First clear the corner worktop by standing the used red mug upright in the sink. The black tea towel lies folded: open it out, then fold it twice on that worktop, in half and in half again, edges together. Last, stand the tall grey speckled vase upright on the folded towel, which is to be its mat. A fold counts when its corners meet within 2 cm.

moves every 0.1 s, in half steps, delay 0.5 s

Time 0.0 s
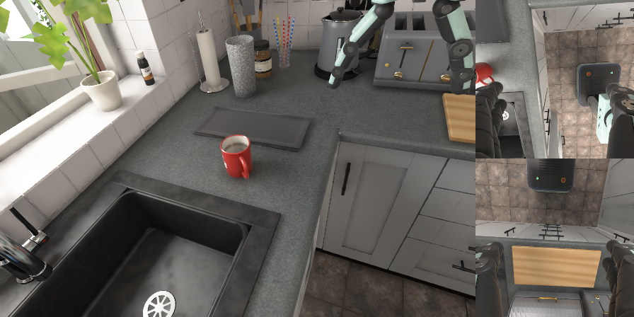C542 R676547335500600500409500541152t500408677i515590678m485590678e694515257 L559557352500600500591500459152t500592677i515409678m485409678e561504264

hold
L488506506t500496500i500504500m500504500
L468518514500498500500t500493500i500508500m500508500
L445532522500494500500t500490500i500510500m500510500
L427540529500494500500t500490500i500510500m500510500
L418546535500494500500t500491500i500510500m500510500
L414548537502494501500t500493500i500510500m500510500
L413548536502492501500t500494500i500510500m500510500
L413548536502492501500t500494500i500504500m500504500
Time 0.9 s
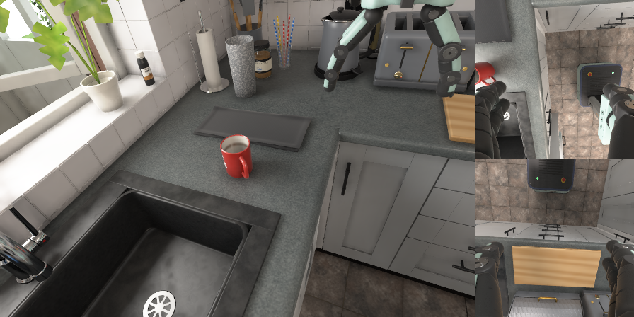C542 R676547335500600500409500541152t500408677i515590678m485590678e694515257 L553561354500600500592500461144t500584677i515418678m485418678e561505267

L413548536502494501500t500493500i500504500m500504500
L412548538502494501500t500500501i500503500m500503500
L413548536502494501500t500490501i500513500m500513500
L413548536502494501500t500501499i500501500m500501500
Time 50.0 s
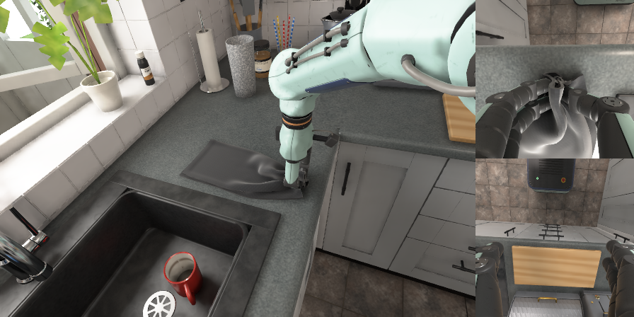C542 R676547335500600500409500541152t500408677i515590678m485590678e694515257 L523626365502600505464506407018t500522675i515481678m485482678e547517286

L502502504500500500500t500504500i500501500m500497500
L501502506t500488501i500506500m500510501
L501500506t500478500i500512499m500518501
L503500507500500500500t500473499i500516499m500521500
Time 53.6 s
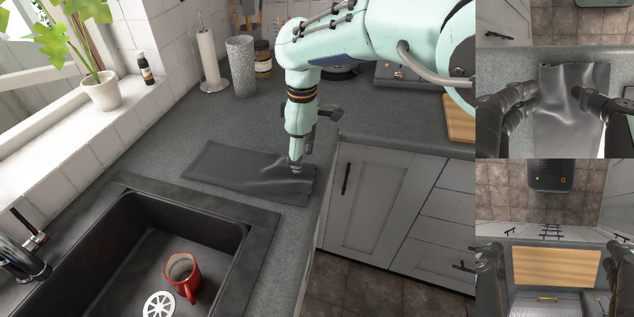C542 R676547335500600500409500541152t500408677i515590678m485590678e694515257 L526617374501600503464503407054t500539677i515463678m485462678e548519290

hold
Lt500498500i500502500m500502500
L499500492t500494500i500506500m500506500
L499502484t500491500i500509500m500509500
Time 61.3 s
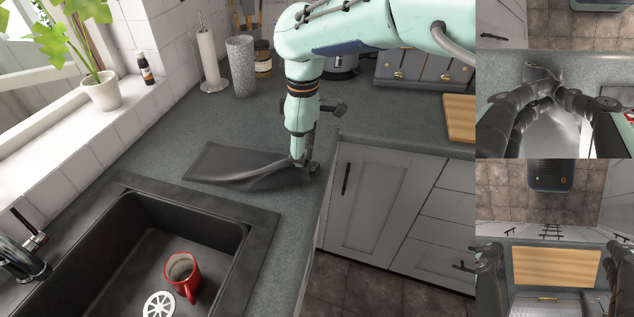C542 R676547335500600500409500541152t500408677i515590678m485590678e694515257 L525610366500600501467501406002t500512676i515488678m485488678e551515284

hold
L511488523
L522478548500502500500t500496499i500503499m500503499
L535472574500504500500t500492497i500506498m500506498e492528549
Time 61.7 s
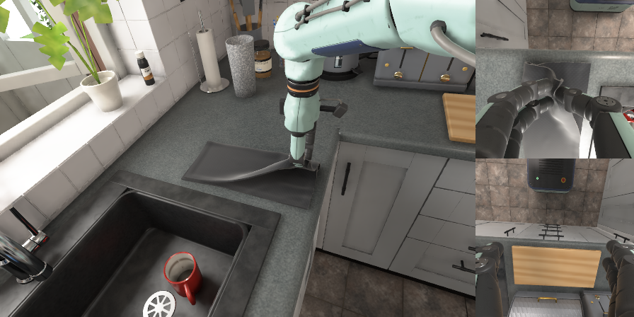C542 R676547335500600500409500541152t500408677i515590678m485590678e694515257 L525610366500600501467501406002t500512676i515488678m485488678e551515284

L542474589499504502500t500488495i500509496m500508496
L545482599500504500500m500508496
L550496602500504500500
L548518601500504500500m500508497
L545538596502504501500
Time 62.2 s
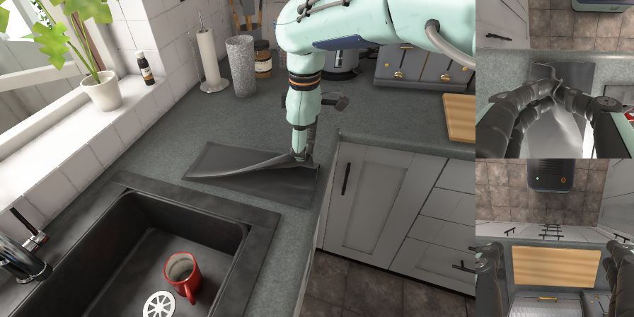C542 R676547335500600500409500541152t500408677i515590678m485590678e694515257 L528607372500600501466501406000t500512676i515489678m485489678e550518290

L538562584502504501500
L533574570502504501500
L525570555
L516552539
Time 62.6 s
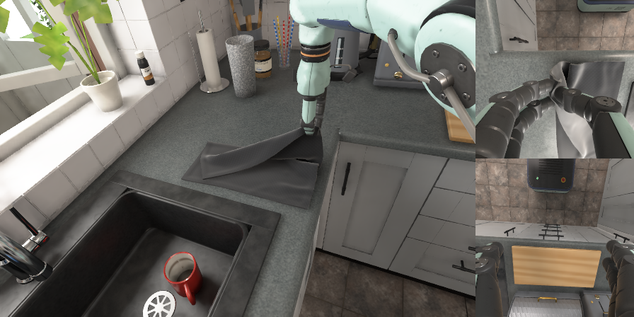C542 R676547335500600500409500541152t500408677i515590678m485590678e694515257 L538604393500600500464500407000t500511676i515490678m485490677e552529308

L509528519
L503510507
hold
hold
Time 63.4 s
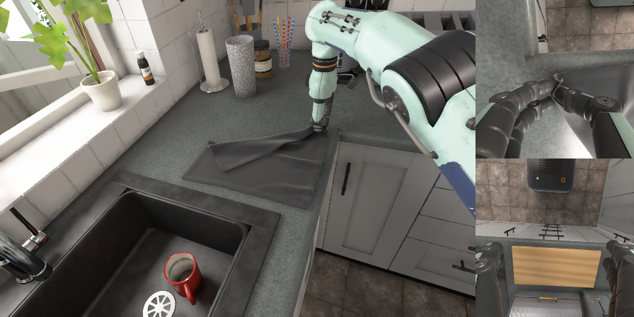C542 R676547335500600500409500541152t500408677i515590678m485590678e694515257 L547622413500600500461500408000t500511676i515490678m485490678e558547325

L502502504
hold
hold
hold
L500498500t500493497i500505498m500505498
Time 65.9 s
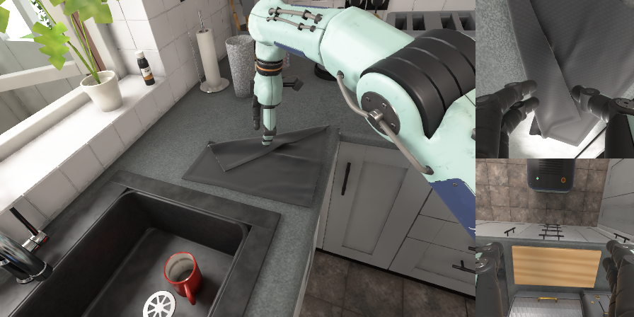C542 R676547335500600500409500541152t500408677i515590678m485590678e694515257 L501613397485599500515502401051t500538677i515464678m485464678e544542314

L489498495500496503500
hold
hold
hold
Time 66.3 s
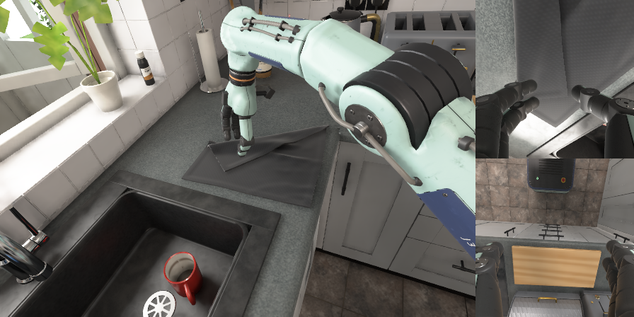C542 R676547335500600500409500541152t500408677i515590678m485590678e694515257 L484614390480598497536505407051t500538677i515464678m485464678e540545314

L500518497
L500538497
L500550497
L498548499
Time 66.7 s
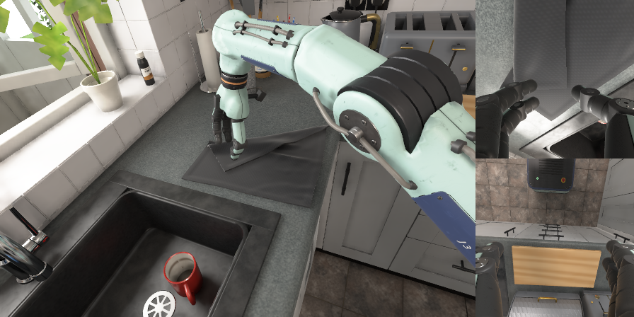C542 R676547335500600500409500541152t500408677i515590678m485590678e694515257 L481614389479598497539506408051t500538677i515464678m485464678e540545314

L498536499
L501526498
hold
L501504498
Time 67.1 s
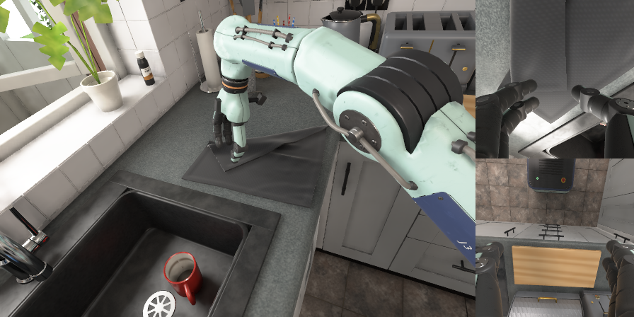C542 R676547335500600500409500541152t500408677i515590678m485590678e694515257 L481619389478598497539506408051t500538677i515464678m485464678e539546313

hold
hold
hold
L499500502t500496500i500504500m500504500
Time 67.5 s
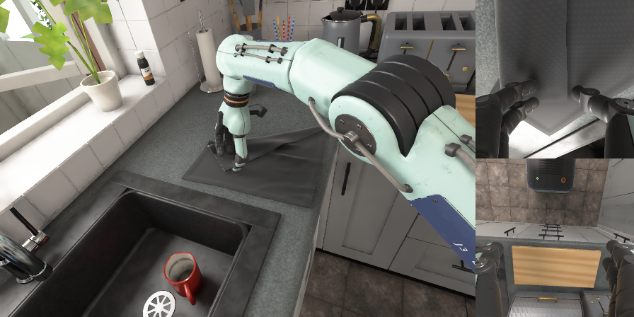C542 R676547335500600500409500541152t500408677i515590678m485590678e694515257 L481626388478598497539506408051t500538677i515464678m485464678e538546313

L498502506t500495500i500506500m500506500
L498502506502500501500t500495500
L498502506t500495500i500506500m500506500
L497500505t500495500i500506500m500506500
L498502506t500494500i500506500m500506500
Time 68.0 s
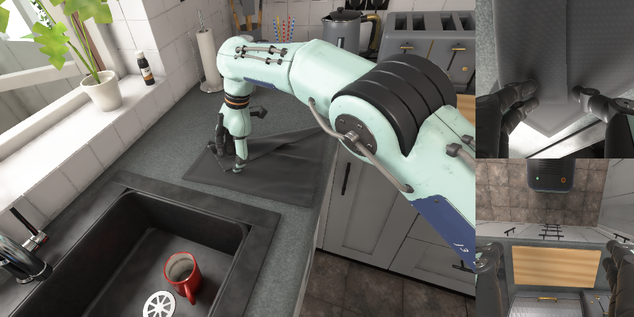C542 R676547335500600500409500541152t500408677i515590678m485590678e694515257 L481626388478598497539506408050t500537677i515464678m485464678e538546313

L498500506498500499500t500494500i500506500m500506500
L498500506497500498500t500494500i500506500m500506500
L497500508497500498500t500494500i500506500m500506500
L498500506496500499500t500494500i500506500m500506500
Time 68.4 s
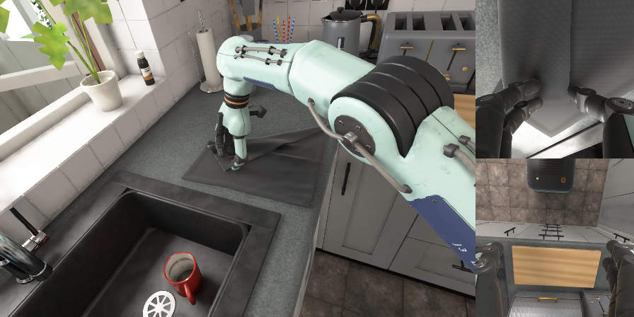C542 R676547335500600500409500541152t500408677i515590678m485590678e694515257 L480626390478598498539507408037t500530677i515470678m485472678e538548314

L497500505496500499500t500494500i500506500m500506500
L498500506t500494500i500506500m500506500
L498502506t500494500i500506500m500506500
L497502505t500494500i500506500m500506500
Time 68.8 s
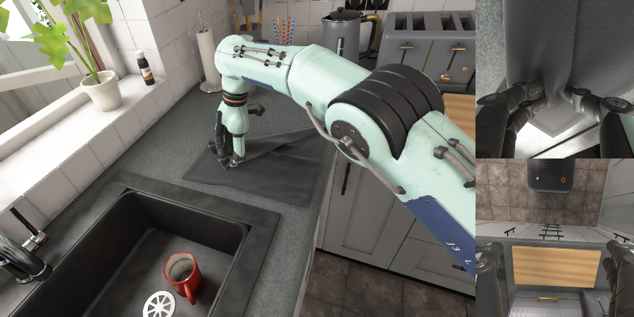C542 R676547335500600500409500541152t500408677i515590678m485590678e694515257 L480626391479598497540505408023t500523677i515477678m485479678e538551316

L497500505t500494500i500506500m500506500
L498502506t500494499i500506499m500506499
L498500506502500501500t500494499i500507499m500507499
L498500503505502503500t500493499i500506499m500507499
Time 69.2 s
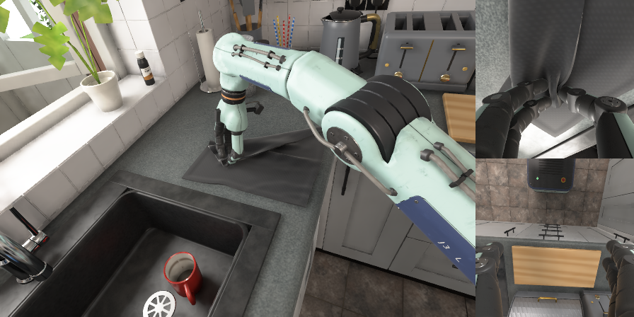C542 R676547335500600500409500541152t500408677i515590678m485590678e694515257 L479626392479598495540504408009t500516677i515483679m485486679e538555319

L498498503508502503500t500498499i500506500
L499498502508502503500i500506500m500503499
Li500507499
L500496500502500501500t500493497i500505497m500506497
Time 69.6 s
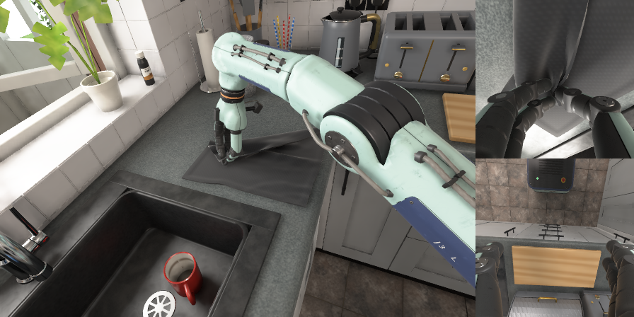C542 R676547335500600500409500541152t500408677i515590678m485590678e694515257 L479626394479598495540504408000t500511677i515488678m485491679e538558320

L500486500t500486494i500509495m500512495
L500472500t500479490i500515492m500517492
L500464500t500477489i500516492m500518491
L501466498
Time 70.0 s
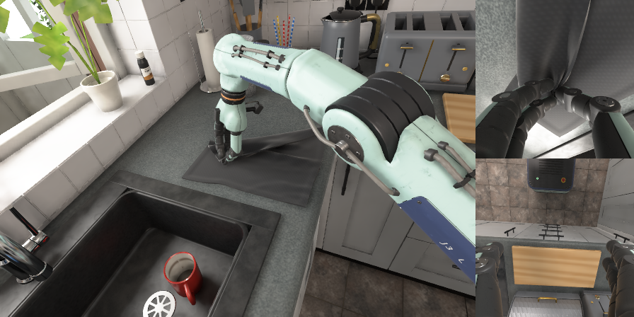C542 R676547335500600500409500541152t500408677i515590678m485590678e694515257 L478625394477597500538509408000t500513678i515491680m485492679e538552317

L500478500
hold
hold
hold
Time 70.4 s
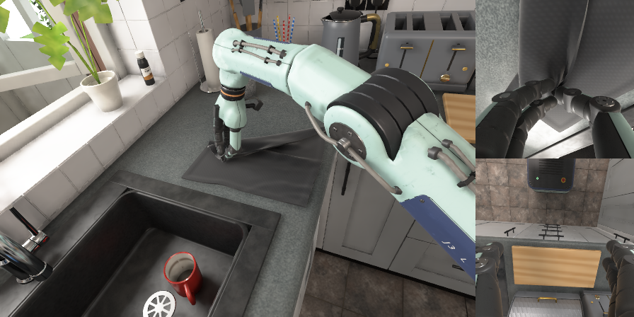C542 R676547335500600500409500541152t500408677i515590678m485590678e694515257 L478621394477597500538509408000t500511677i515492678m485493679e539552317

hold
hold
hold
L501486513505508503500
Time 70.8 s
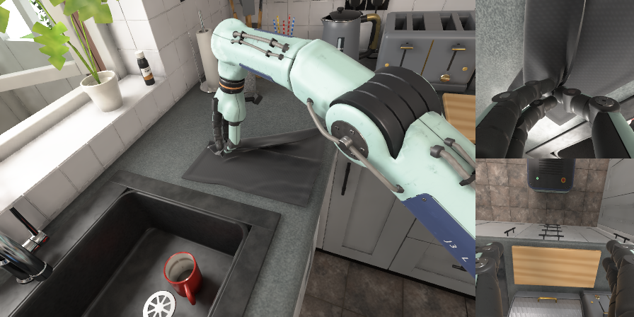C542 R676547335500600500409500541152t500408677i515590678m485590678e694515257 L478618394477597500538509408000t500511677i515492678m485494679e539552317

L502472528508516506500
L503458544514522508500
L502456553516526509500
L501462557516530512500
L504472560515532513500
L505482562513532512500
L502490563513532512500
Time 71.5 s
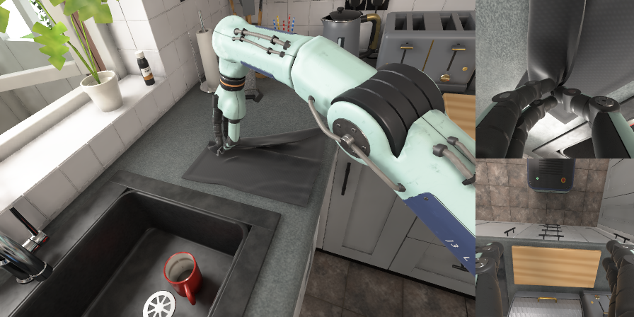C542 R676547335500600500409500541152t500408677i515590678m485590678e694515257 L478614398475597506531514406000t500511677i515492678m485494679e540550317

L499500563513532512500
L500506562514532515500
L502520563514532515500
L502532563513532517500
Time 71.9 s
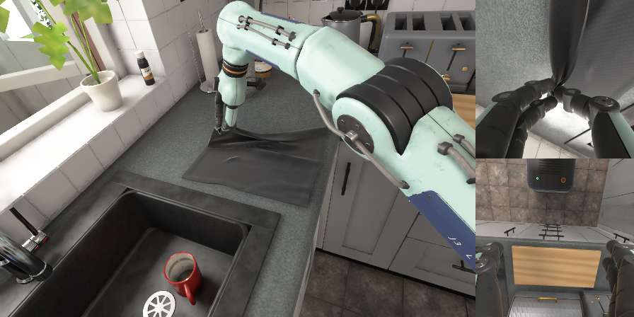C542 R676547335500600500409500541152t500408677i515590678m485590678e694515257 L479607411470593522509526404000t500511677i515492678m485494679e541550317

L501548564511532515500
L501560560511530515500
L501556550510524514500
L500544537507518510500
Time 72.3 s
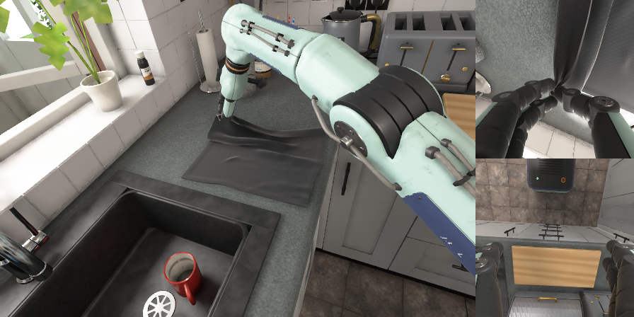C542 R676547335500600500409500541152t500408677i515590678m485590678e694515257 L479608424469588537484533407000t500510677i515491678m485494679e540553319

L499524519505510506500
L498508506
hold
hold
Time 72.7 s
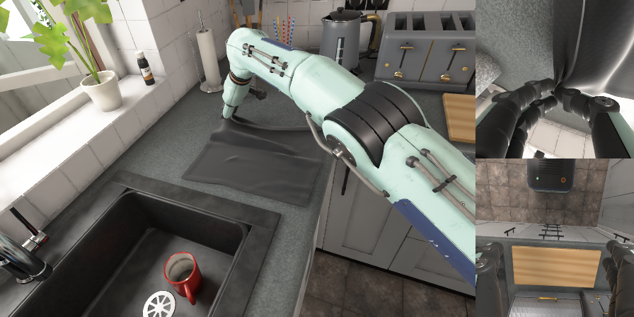C542 R676547335500600500409500541152t500408677i515590678m485590678e694515257 L480618437469581549461537416000t500510677i515491678m485494679e539561322

hold
hold
hold
hold
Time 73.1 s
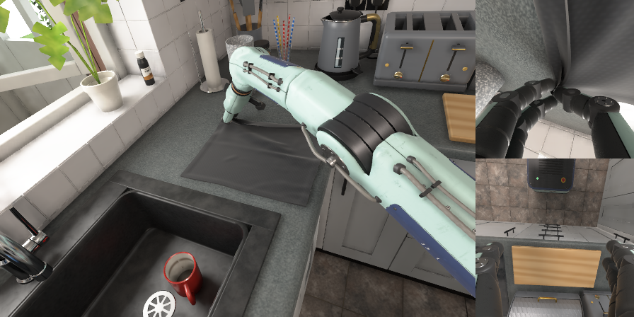C542 R676547335500600500409500541152t500408677i515590678m485590678e694515257 L480622441469579554455537419000t500510677i515491678m485494679e538563323

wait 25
Lt500483491i500513494m500514493
L500498500t500499496i500499497m500498497
L500496500t500516499i500483499m500481499
L503490500t500522500i500478500m500477500
L513472495t500522502i500479501m500478501
L527454490498500499500t500511501i500489501m500489501e504462483
L554448480491500496500t500503500i500497500m500496500
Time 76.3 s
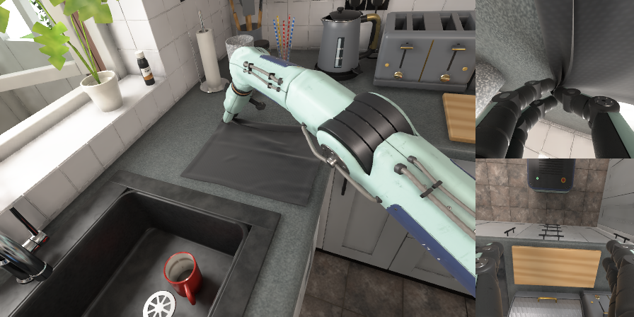C542 R676547335500600500409500541152t500408677i515590678m485590678e694515257 L480622441469579554455538419000t500510677i515491678m485493679e538563323

L578460470483500490500
L596480465476502485500
L601498462470502483500
L604508461468500482500
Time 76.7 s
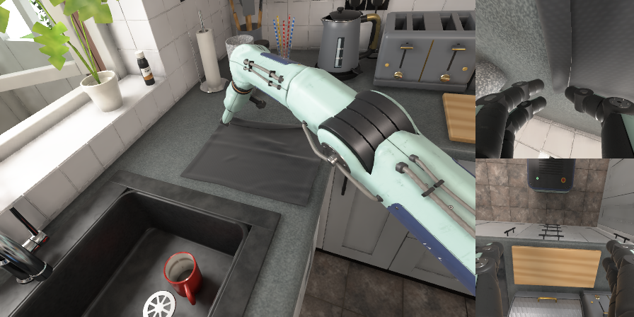C542 R676547335500600500409500541152t500408677i515590678m485590678e694515257 L481618441469579554454537419040t500532677i515470678m485470678e539559321

L607508461468500482500
L607508461468500482500
L605508460467500481500
L604510461467502481500
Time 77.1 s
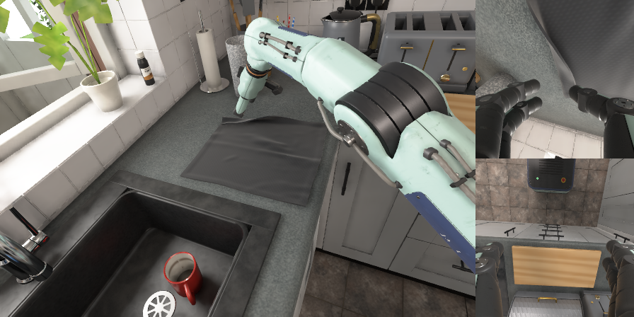C542 R676547335500600500409500541152t500408677i515590678m485590678e694515257 L498612434476587544456530415042t500533676i515468678m485469678e545550320

L600510463468502482500
L584508469473500486500
L563506477481500489500
L537506487489500492500
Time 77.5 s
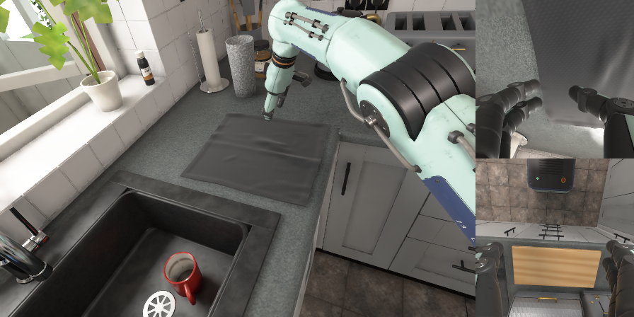C542 R676547335500600500409500541152t500408677i515590678m485590678e694515257 L520613425487596524459517410042t500533676i515468678m485469678e552548323

L515502493
hold
hold
L500500500
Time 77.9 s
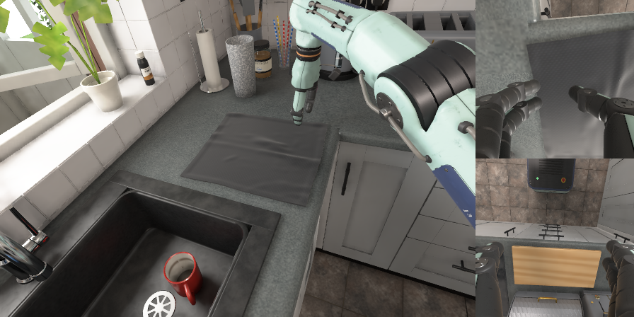C542 R676547335500600500409500541152t500408677i515590678m485590678e694515257 L539615418497600505459504409042t500533676i515468678m485469678e559551328

hold
hold
L515516510
L529532521497498500500
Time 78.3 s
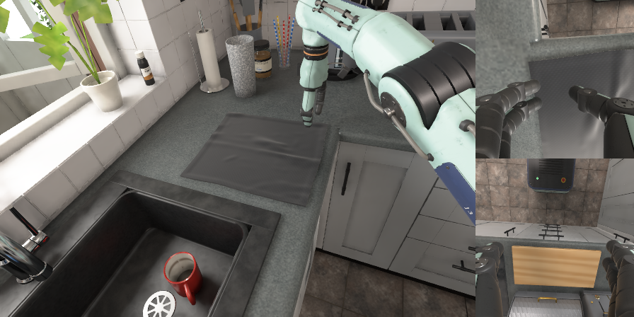C542 R676547335500600500409500541152t500408677i515590678m485590678e694515257 L542615417500600502459502409042t500533676i515468678m485469678e559551328

L539544528497496500500
L537546527497496500500
L524538515
L508530506
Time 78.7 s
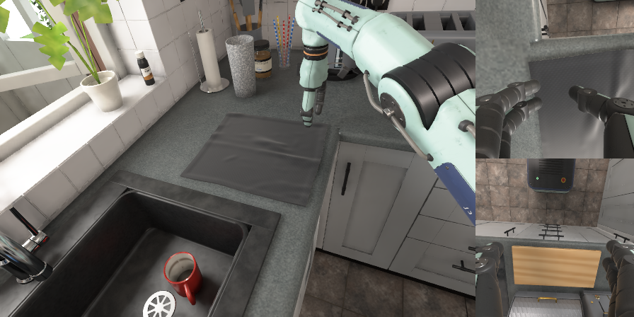C542 R676547335500600500409500541152t500408677i515590678m485590678e694515257 L543616417500600502459502409042t500533676i515468678m485469678e560552329

L502516501
hold
hold
L498502499t500499500i500501500m500502500
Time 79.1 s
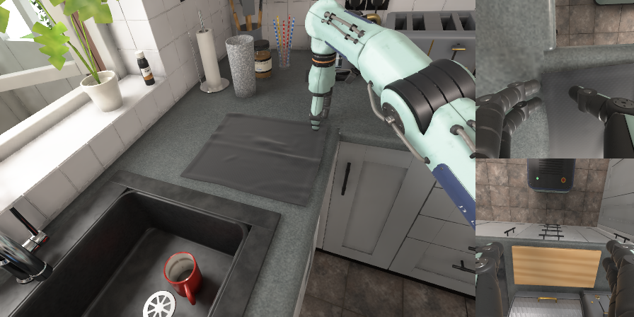C542 R676547335500600500409500541152t500408677i515590678m485590678e694515257 L550626422500600500461499408042t500533676i515468678m485469678e565561335

L496502495t500496500i500505500m500505500
L497502493
L497502493t500496500i500505500m500505500
L496502495t500496501i500505500m500505500
L496500495501498498500m500505500
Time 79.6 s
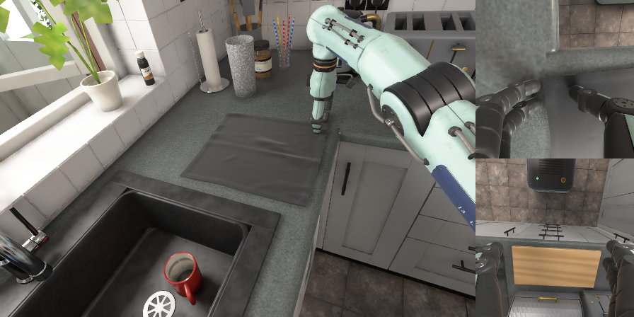C542 R676547335500600500409500541152t500408677i515590678m485590678e694515257 L550627422499600500461499408042t500533676i515468678m485469678e564561335

L497500493t500496500i500504500m500505500
L497502493503500500500t500495500i500505500m500505500
L497502493504500498500t500496500m500505500
L497500493t500496500i500505500m500505500
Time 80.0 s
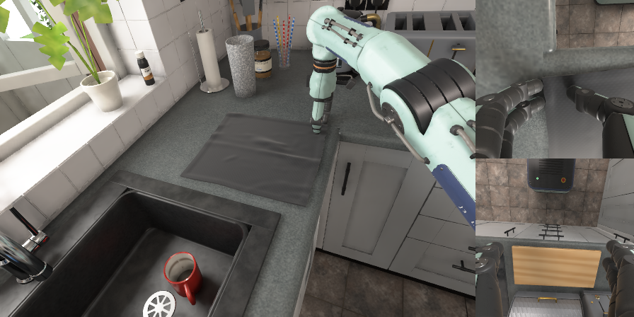C542 R676547335500600500409500541152t500408677i515590678m485590678e694515257 L549627421499600500461499408031t500528676i515474678m485474678e563558333

L498502496t500496500i500505500m500505500e483490486
L499502494t500496500i500505500m500505500e485492487
L497502493t500496501i500505500m500505500e491494491
Lt500497501i500505500m500505500e500496497
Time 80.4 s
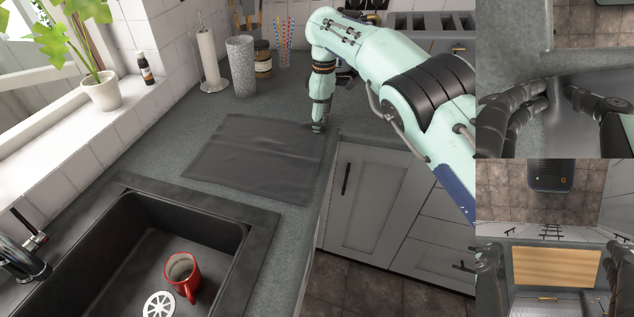C542 R676547335500600500409500541152t500408677i515590678m485590678e694515257 L549627420500600501462501408020t500523676i515479678m485480678e561555331

L498500496497500500500t500497501i500505500m500505500
L498502499496502502500t500496500i500505500m500506500
L498502499t500495500i500505500m500506500
L500498500t500495500i500506500m500507499
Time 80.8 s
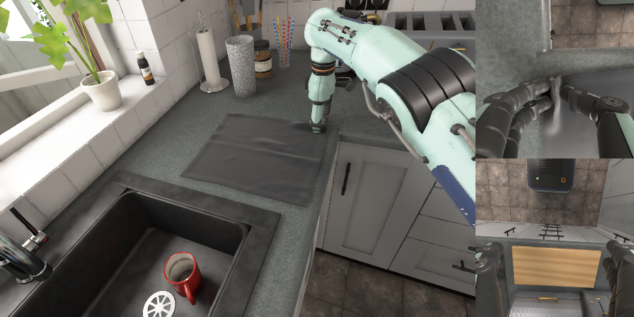C542 R676547335500600500409500541152t500408677i515590678m485590678e694515257 L548627418501600502462502407009t500517676i515485678m485486678e559553329

L500488500t500500499i500506500
L500474500t500497499i500503499m500504498
L500464500t500489496i500508496m500509496
L500464500t500481492i500512493m500514493
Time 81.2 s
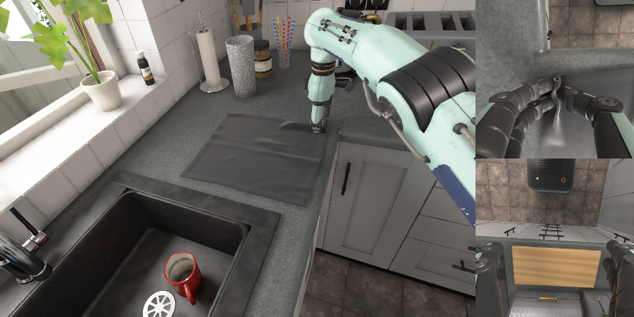C542 R676547335500600500409500541152t500408677i515590678m485590678e694515257 L548627418500600500462500408001t500514677i515490678m485491679e560553330

L500478500t500477489i500517492m500518491
hold
hold
hold
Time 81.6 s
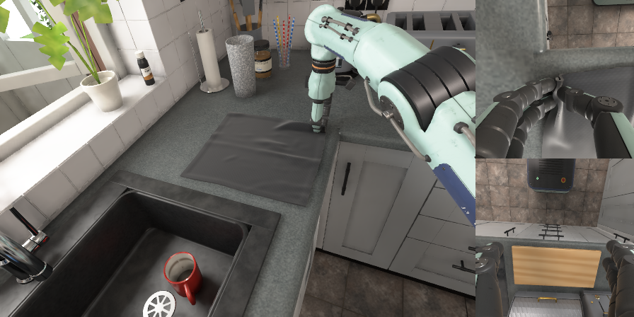C542 R676547335500600500409500541152t500408677i515590678m485590678e694515257 L548624418500600500461500408000t500515678i515492679m485492679e561553330

L492486480
L483470456
L473456431
L468454418
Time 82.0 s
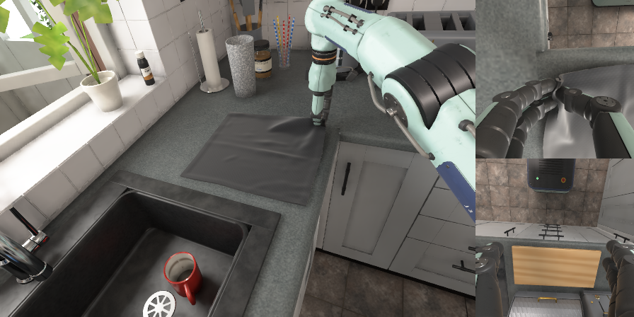C542 R676547335500600500409500541152t500408677i515590678m485590678e694515257 L548620418500600500461500408000t500512677i515492678m485493679e561553330

L463462407
L461472400
L460486398
L460500398
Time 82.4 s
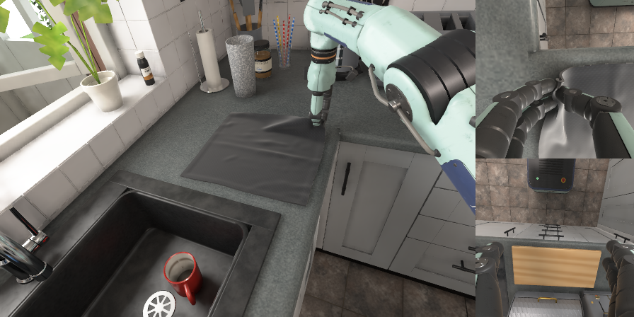C542 R676547335500600500409500541152t500408677i515590678m485590678e694515257 L545615410499600500461500408000t500512677i515492678m485493679e557542322

L459516399
L461530403
L464546410
L468556421498502499500
